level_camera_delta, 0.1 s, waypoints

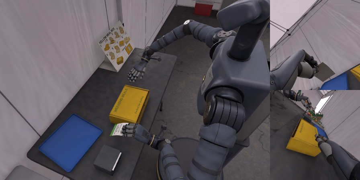R 8 897 939, -16 97 -21, -58 -26 -77, 30, tips 56 104 74, 27 144 97, 5 153 102, -17 145 97, -40 123 85. L -72 812 471, -86 38 32, 36 92 -14, 0, tips 15 -42 124, 21 -52 125, 5 -52 125, -12 -47 120, -28 -49 109. Base. Camera 1759, -2 73 68, 100 3 0

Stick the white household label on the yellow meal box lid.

R500500500499501500501t501500500i500500500m500500500l500499501 L513499562500503499500t502482493i499508497m499505498r500500500l500500500 B500500501
